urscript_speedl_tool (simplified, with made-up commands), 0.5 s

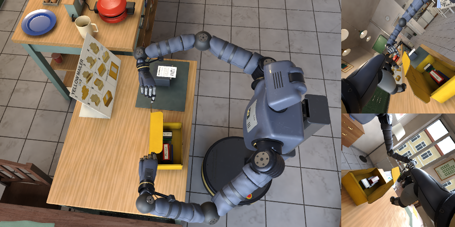R -134 1181 648, -9 83 -55, 42 -47 -78, 34, tips 15 13 124, 15 80 125, 7 44 75, -10 40 66, -22 39 60. L -117 1167 316, -15 83 54, -19 51 -84, 35, tips 15 -12 124, 15 -80 125, 6 -43 74, -10 -40 66, -22 -39 59. Base. Camera 2304, -2 90 43, 100 3 0

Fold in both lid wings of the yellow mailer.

right: speedl(in_tool([0.000, 0.000, 0.000, 0.00, 0.00, 0.00]), a=5)
right: rq_move(165)
right: set_thumb([0.000, 0.000, 0.000])
right: set_index([0.000, 0.000, 0.000])
right: set_middle([0.000, 0.000, 0.000])
right: set_ring([0.000, 0.000, 0.000])
right: set_little([0.000, 0.000, 0.000])
left: speedl(in_tool([-0.021, 0.056, 0.002, 0.05, 0.11, 0.47]), a=5)
left: rq_move(163)
left: set_thumb([0.000, 0.000, 0.000])
left: set_index([0.000, 0.000, 0.000])
left: set_middle([0.000, 0.000, 0.000])
left: set_ring([0.000, 0.000, 0.000])
left: set_little([0.000, 0.000, 0.000])
set_base([0.000, 0.000, 0.000])
